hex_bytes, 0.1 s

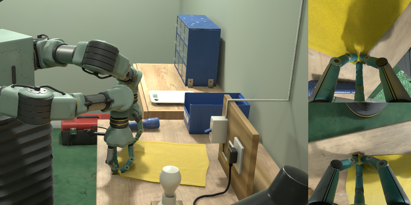R -85 737 1443, 0 100 0, 58 0 81, 9, tips 0 -12 147, 11 6 147, -12 6 147. L -63 736 1672, 0 100 0, -58 0 -81, 11, tips 0 10 147, 12 -8 147, -13 -8 147. Camera 1554, 1 33 94, 100 -4 0

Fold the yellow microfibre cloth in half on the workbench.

800800800800800800FFF8007E37FB7EF7FE8048008008007FE806800800800800FFF8008008007EF80A7FE7F17F57FE
